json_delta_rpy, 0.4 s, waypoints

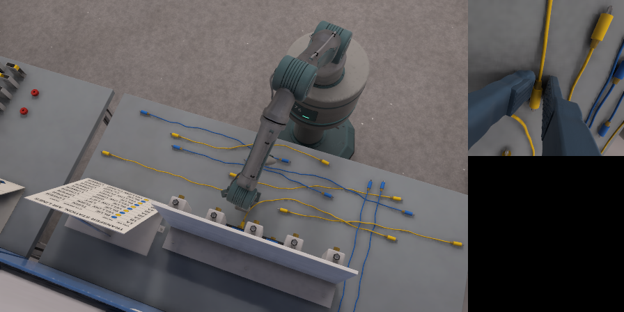R 607 65 12, -31 -10 -94, -90 -29 33, 16. Base. Camera 946 328 1437, -27 -26 -93, -60 80 -5

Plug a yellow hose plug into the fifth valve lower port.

{"arm": {"position": {"x": -2.0, "y": -1.1, "z": -3.3}, "rotation": {"roll": -0.2, "pitch": 0.6, "yaw": 0.0}, "grip": 0.00}, "base": {"forward": 0.2, "left": 0.5, "turn_left": 0.0}}
